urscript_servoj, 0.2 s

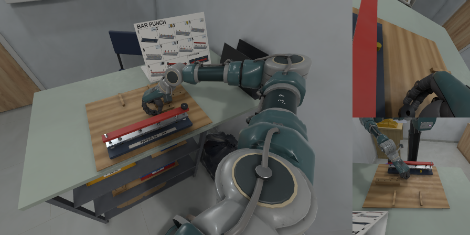R joints 75 82 -91 101 99 -40 -24, 500 -349 833, 0 0 -100, 82 57 0, 22, tips 15 25 124, 24 63 125, 6 62 125, -10 40 65, -21 39 58. Torso joints 631. Base. Camera 104 -63 1349, 43 -48 -76, -75 -67 0
servoj([1.3114, 1.4385, -1.5876, 1.7603, 1.7353, -0.6960, -0.4218])
rq_move(196)
set_thumb([0.015, 0.025, 0.124])
set_index([0.024, 0.063, 0.125])
set_middle([0.006, 0.062, 0.125])
set_ring([-0.010, 0.040, 0.065])
set_little([-0.021, 0.039, 0.058])
set_torso([0.631])
set_base([0.000, 0.000, 0.0000])

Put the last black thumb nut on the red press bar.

servoj([1.3243, 1.4455, -1.5730, 1.7668, 1.7388, -0.7218, -0.4164])
rq_move(236)
set_thumb([0.016, 0.041, 0.121])
set_index([0.023, 0.055, 0.123])
set_middle([0.006, 0.057, 0.123])
set_ring([-0.010, 0.040, 0.062])
set_little([-0.021, 0.039, 0.056])
set_base([0.000, 0.000, 0.0005])
